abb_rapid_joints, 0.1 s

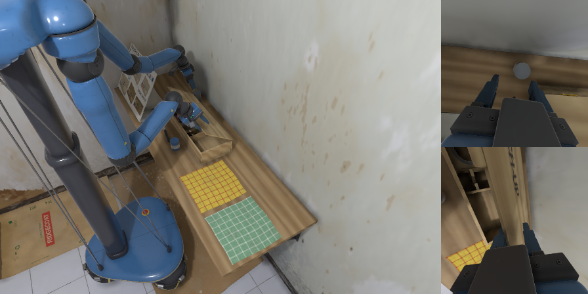R joints -38 -3 103 -17 -72 -57, 453 7 983, 55 6 -83, 83 10 55, 36. L joints 29 23 60 7 -71 -29, 548 459 912, 25 1 -97, 3 -100 0, 66. Torso joints 845. Base. Camera 117 -1011 1900, 27 65 -71, 92 -39 -1
T_ROB_R: MoveAbsJ [-38.2,-3.0,102.7,-17.5,-71.6,-57.2], vmax, fine, tool0;
T_ROB_R: g_MoveTo 36.1;
T_ROB_L: MoveAbsJ [29.5,23.3,60.4,6.6,-71.3,-29.0], vmax, fine, tool0;
T_ROB_L: g_MoveTo 65.5;
Set_torso [845.0];
Set_base [0.0,0.0,0.0];

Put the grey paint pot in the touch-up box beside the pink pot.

T_ROB_R: MoveAbsJ [-40.5,-6.3,100.8,-21.1,-65.2,-52.4], vmax, fine, tool0;
T_ROB_R: g_MoveTo 35.9;
T_ROB_L: MoveAbsJ [26.7,26.3,54.8,6.1,-68.4,-26.4], vmax, fine, tool0;
Set_base [0.1,-0.2,0.0];
